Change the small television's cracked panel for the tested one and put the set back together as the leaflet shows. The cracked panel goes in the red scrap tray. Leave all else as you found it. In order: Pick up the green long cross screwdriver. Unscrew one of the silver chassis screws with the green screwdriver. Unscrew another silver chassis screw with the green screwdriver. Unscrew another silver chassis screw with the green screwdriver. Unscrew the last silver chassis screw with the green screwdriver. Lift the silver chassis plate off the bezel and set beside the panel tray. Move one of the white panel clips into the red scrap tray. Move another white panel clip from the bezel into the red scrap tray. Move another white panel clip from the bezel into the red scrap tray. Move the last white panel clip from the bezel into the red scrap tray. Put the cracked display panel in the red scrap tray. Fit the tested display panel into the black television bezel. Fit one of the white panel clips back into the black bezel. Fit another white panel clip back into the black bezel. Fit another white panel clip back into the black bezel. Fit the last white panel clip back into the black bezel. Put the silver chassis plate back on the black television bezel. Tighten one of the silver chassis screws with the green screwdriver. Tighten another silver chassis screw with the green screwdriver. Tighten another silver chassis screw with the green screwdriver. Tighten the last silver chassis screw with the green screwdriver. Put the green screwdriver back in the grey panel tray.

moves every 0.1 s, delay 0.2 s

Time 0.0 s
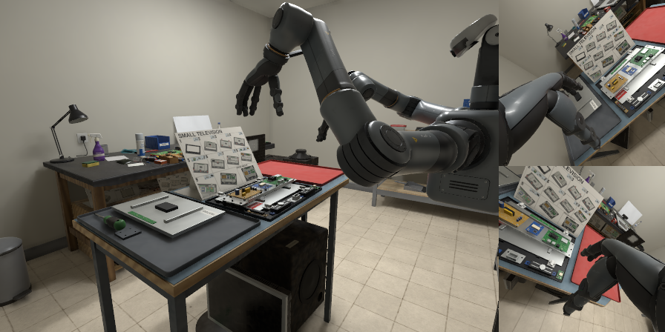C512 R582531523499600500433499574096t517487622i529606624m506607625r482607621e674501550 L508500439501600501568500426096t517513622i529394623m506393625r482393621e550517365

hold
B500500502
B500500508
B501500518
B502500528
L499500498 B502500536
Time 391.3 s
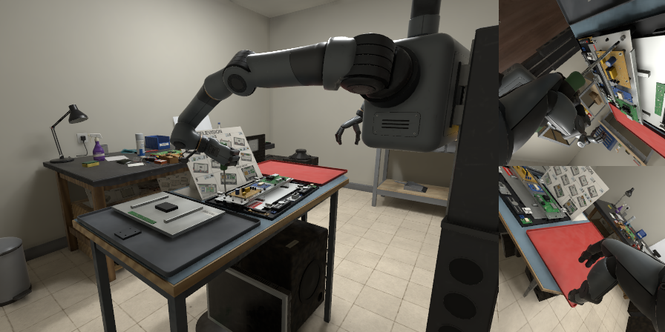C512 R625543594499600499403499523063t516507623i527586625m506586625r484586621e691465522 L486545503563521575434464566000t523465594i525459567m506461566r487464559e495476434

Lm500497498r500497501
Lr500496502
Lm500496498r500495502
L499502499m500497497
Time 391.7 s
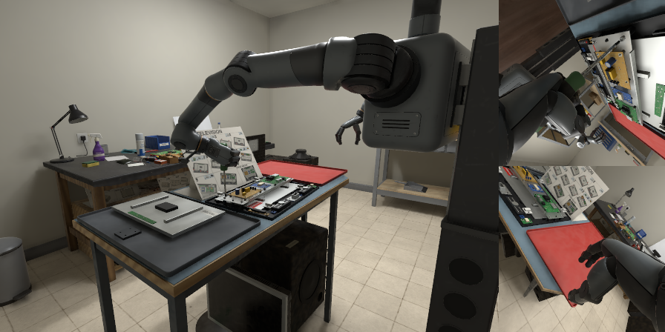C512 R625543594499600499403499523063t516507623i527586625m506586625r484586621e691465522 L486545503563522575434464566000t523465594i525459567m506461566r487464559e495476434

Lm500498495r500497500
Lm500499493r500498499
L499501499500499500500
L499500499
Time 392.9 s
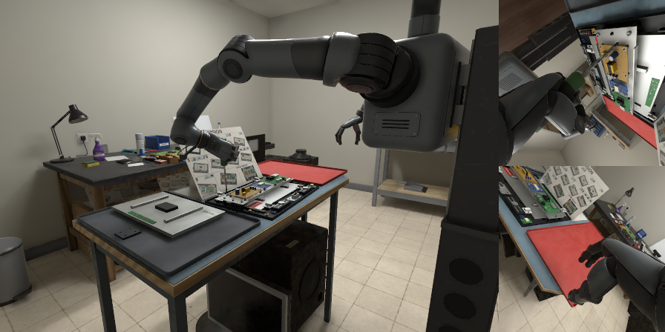C512 R625543594499600499403499523063t516507623i527586625m506586625r484586621e691465522 L484540505549521585424464553000t523465594i525459567m506461565r487465558e492467427

L492488501499482500500
L492487501499482500500m500497498r500497501
L492487500500483500500m500496498r500496502
L492489499500484500500m500496499r500495502
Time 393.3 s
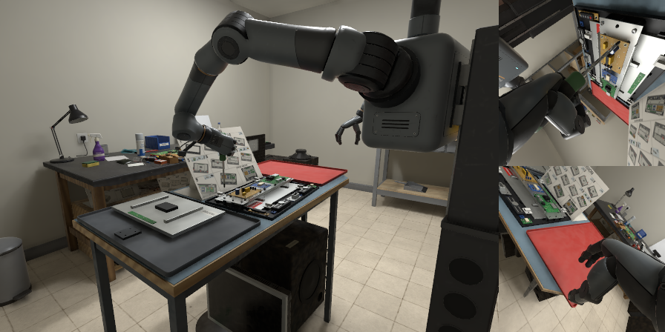C512 R625543594499600499403499522063t516507623i527586625m506586625r484586621e691465522 L478535506523521595412464530000t523465594i525459567m506461566r487464559e491457417

L492491499500486500500m500497497
L494494499500489500500m500498495r500498499
L497496499500493500500m500499493r500501498
hold
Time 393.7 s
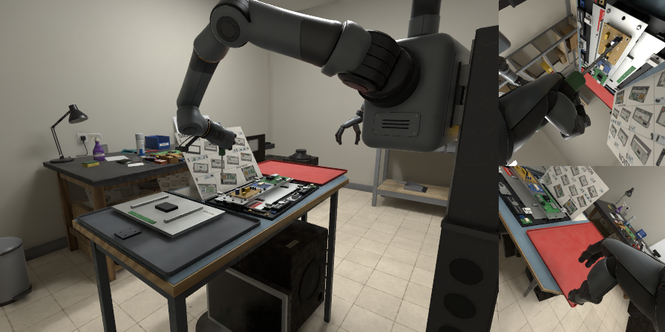C512 R625543594499600499403499522063t516507623i527586625m506586625r484586621e691465522 L474530506499521598407464507000t523465594i525458568m506459567r487460561e491450409

Lm500501497r500503498
Lm500500496r500503498
Lm500500494
Lm500499493r500501498 B500500498
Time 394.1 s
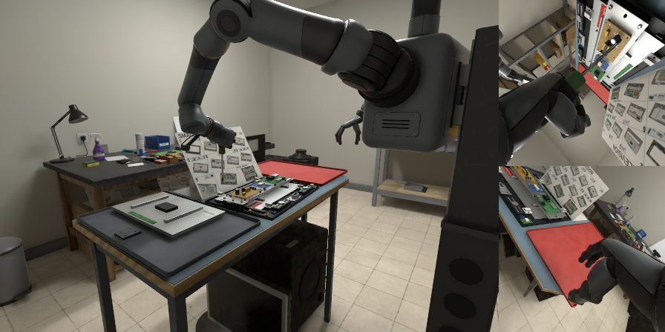C512 R625543594499600499403499522063t516507623i527586625m506586625r484586621e691465522 L473529505493521598407464501000t523465594i525459567m506460566r487462560e492449407

Lr500500499 B500500492
Lr500498500 B500500480
R501500500 B500500467
L501499502 B500500456
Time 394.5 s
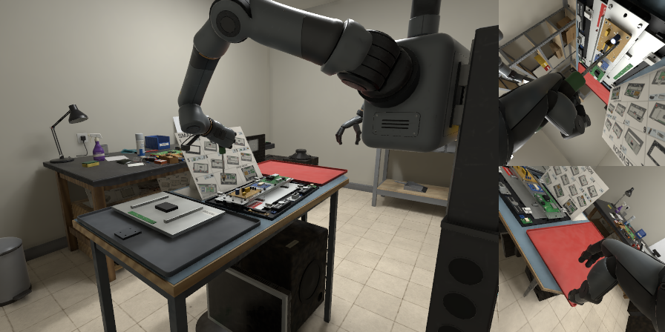C512 R626543594499600499403499523063t516507623i527586625m506586625r484586621e692465521 L473529506494521598407464502000t523465594i525459567m506461566r487464558e491449408

R503501500 L502499502m500498498r500499501 B500500448
R503501500 Lm500496498r500498501 B500500440
L501500500r500497501 B500500433
L501499500r500497500 B500500428
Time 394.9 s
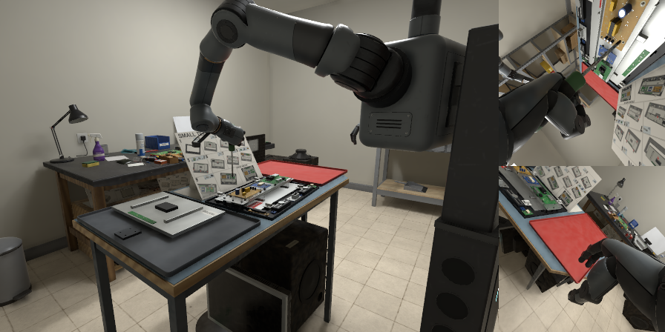C512 R647543591499600499406499535063t516507623i527586625m506586625r484586621e704466511 L485529523506521598408464513000t523465594i525459567m506461566r487463559e491449423

R501499499 Lm500498496 B500500424
Lm500499494r500499498 B500500422
B500500422
B500500423
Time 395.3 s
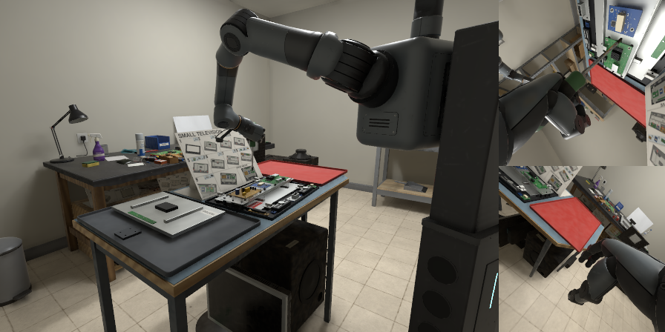C512 R683543580499600500416499554063t516507623i527586625m506586625r484586621e721466489 L510529548527521594413464533000t523465594i525458568m506459567r487461560e494449449

Lm500500497r500501499 B501500427
Lm500500496r500502499 B501500432
Lm500499495 B500500439
R499500500 Lm500499494r500501498 B500500447
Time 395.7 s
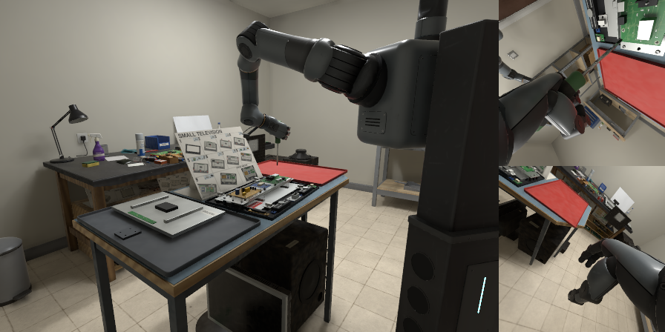C512 R718543560499600500431499572063t516507623i527586625m506586625r484586621e734466462 L542529568548521585423464552000t523465594i525459567m506460566r487462560e504449475

L499500499m500499493 B500500457
R498499500 Lr500499499 B500500467
R498499501 L498500500 B500500478
L498500500 B500500490
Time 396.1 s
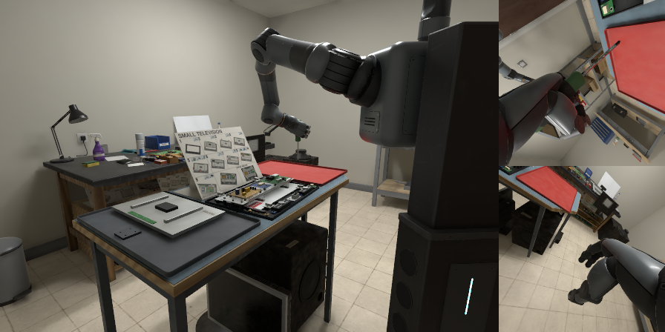C512 R740543540499600500443499582063t516507623i527586625m506586625r484586621e739466442 L568529578561521576432464564000t523465594i525459567m506461566r487464559e515449493

R499500502 L497500500
R499500501 L498500499
hold
hold
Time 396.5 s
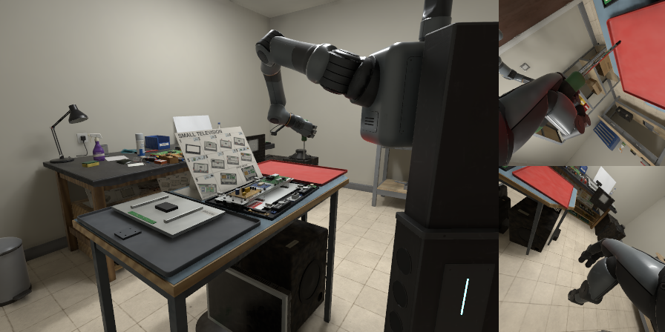C512 R745543535499600500447499585063t516507623i527586625m506586625r484586621e740465437 L574529580564521574435464567000t523465594i525459567m506461566r487463559e518449497

hold
L498502496500504500500
L495505493500509500500
L493507490500514500500
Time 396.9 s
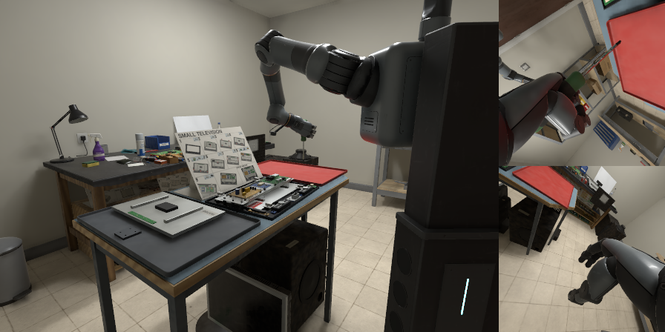C512 R744543536499600500447499585063t516507623i527586625m506586625r484586621e740465437 L574529580564521574435464567000t523465594i525459567m506461566r487463559e517449496

L492508487500517500500
L491509485500518500500
L490509485500518500500
L488511485500518501500
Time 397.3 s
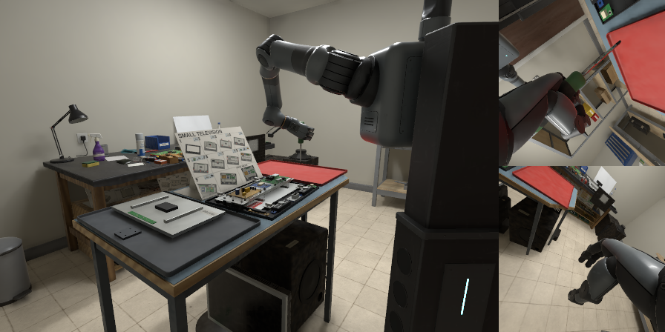C512 R744543536499600500447499585063t516507623i527586625m506586625r484586621e740465437 L571532575577521560449464578000t523465594i525459567m506461566r487463559e519453499

L488512485500518501500
L488512485500518500500
L489511485500518500500
L492509487500518500500
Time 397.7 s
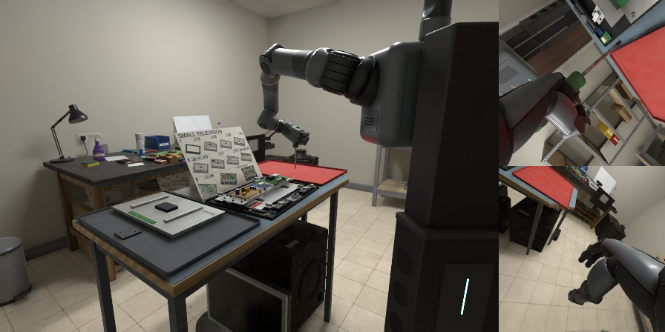C512 R744543536499600500447499585063t516507623i527586625m506586625r484586621e740465437 L567537567590521537472464589000t523465594i525459567m506461566r487463559e522459503

L495508489500518500500
L498508491500517500500
L499507492500515500500
L500505493500512500500
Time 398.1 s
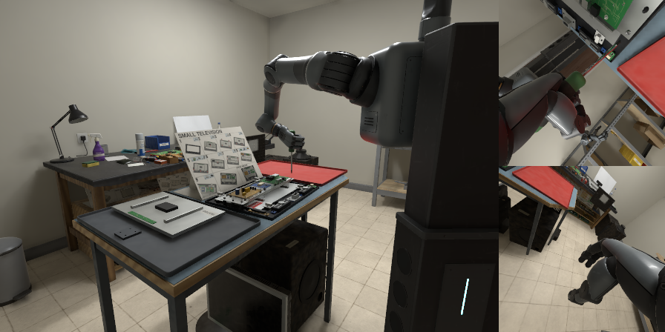C512 R744543536499600500447499585063t516507623i527586625m506586625r484586621e740465437 L564541560597521511497464593000t523465594i525459567m506461566r487463559e527467508

L499504494500508500500
L499502497500504500500
hold
hold
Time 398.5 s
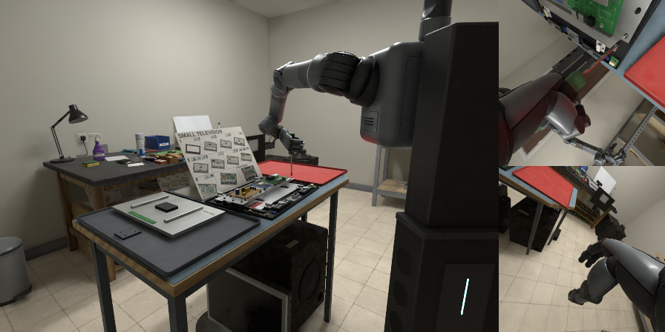C512 R744543536499600500447499585063t516507623i527586625m506586625r484586621e740465437 L563544557598521493514464592000t523465594i525459567m506461566r487463559e534472512

hold
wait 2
L500499499
L501499499
hold
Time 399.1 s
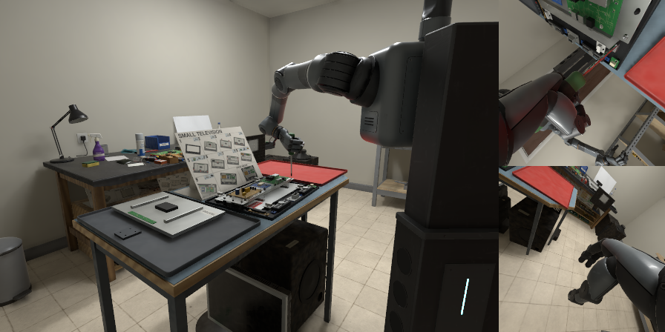C512 R744543536499600500447499585063t516507623i527586625m506586625r484586621e740465437 L563544556598521492515464592000t523465594i525459567m506461566r487463559e535472512

L500500500
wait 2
L500501500500500501500
L500503500501500501500
L500504500501500501500
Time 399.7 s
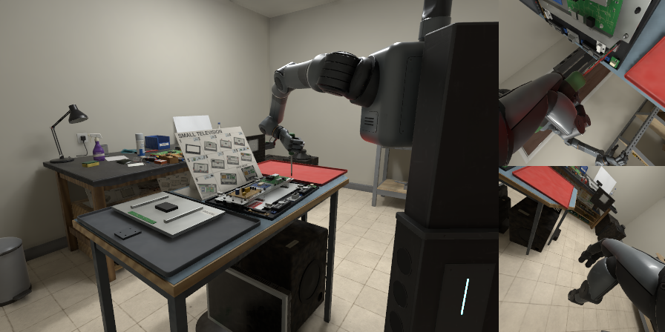C512 R744543536499600500447499585063t516507623i527586625m506586625r484586621e740465437 L564544556598521492515464592000t523465594i525459567m506461566r487463559e535472512

L500504500
L500504501500500501500
L500503501
L499503500
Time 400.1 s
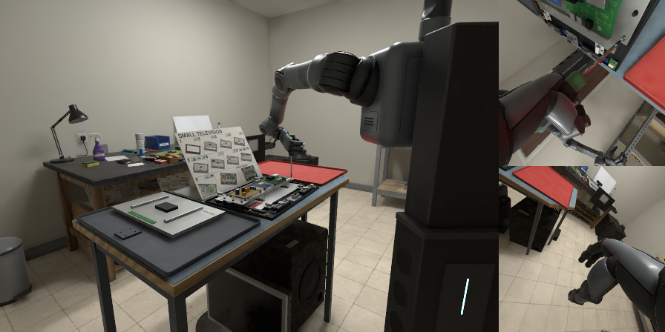C512 R744543536499600500447499585063t516507623i527586625m506586625r484586621e740465437 L564545556597522492516463592000t523465594i525459567m506461566r487463559e535472512

L499502500
hold
hold
hold
